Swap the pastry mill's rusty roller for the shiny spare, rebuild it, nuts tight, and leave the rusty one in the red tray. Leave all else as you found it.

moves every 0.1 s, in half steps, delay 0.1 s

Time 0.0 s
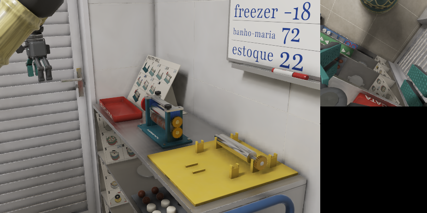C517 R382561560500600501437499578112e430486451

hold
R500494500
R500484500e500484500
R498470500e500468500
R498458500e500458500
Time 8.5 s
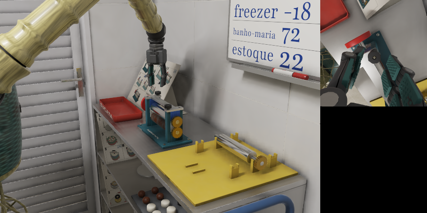C517 R500577602500600500594500465044e468468499

R502510500
R502524500500502500500
R502540500
R502544500
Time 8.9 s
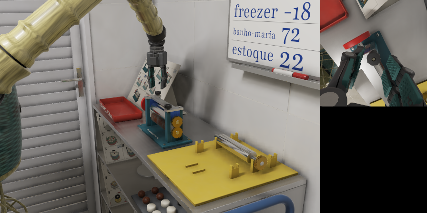C517 R500582602500600500594500465044e469470500

R500534500
R498522500
R498510500
hold
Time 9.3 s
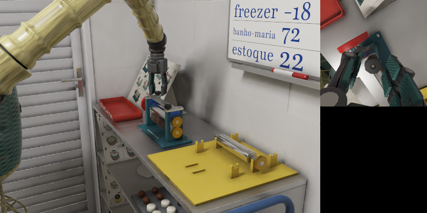C517 R500588602500600500594500465044e470473501

hold
R500498500500500500470
hold
R500500502
hold
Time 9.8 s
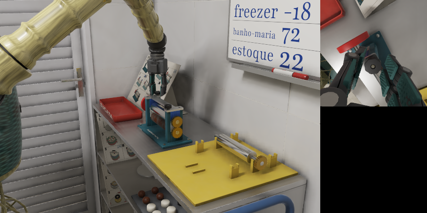C517 R500588602500600500594500465024e470473501

hold
hold
R500500500500454500500e514512488
R500500500500408500500
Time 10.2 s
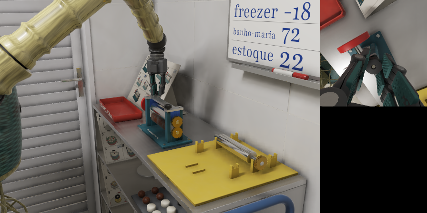C517 R500588602500600499597500477023e472474500

R500500500500390500500e543538469
R500500502500390502500
R500500502500388502500e542542473
R500500502500390502500
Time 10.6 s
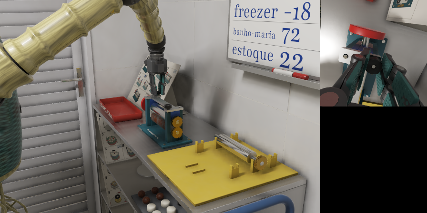C517 R500588602501600500583500556023e480482494

R500500502500390502500
R500500502500390502500e532544481
R500500502500390502500
R500500504498390502500
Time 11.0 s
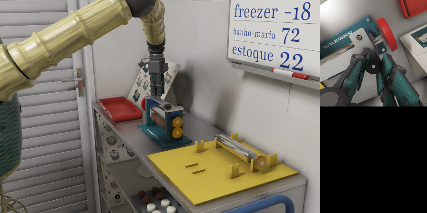C517 R500588602501600500514500599023e488491489

R500500504498392502500e522538490
R500500504498400502500
R500500504500434502500
R500500504500474500500
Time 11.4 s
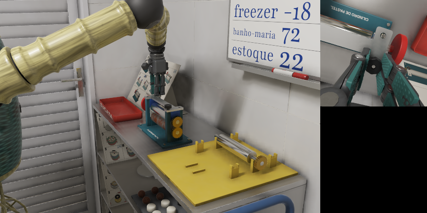C517 R500588601500600500449500586023e492498487

hold
R498500504500500500514
hold
hold
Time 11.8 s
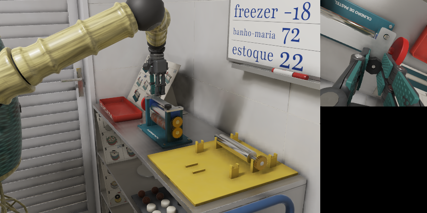C517 R500588602500600500447500585031e492498487

hold
R500500498500506500500
R500500498500540500500
R500500500500580500500
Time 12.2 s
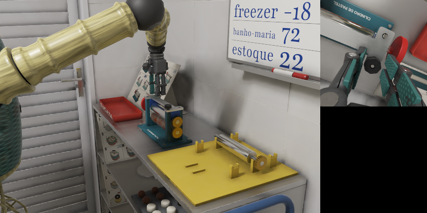C517 R500588602500600500458500591037e491497487

R500498500500602500500e476460514
R498498500500608498500
R498498500500610498500
R500500500500610500500
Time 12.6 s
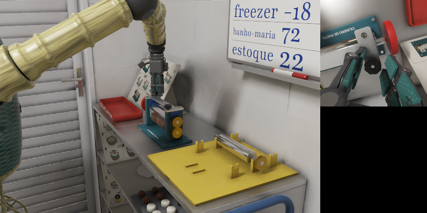C517 R500588602500600500536500593037e486489491

R502500500500608500500e470462519
R500500500500608498500
R498496500502610498500
R498498500502608500500e462458523
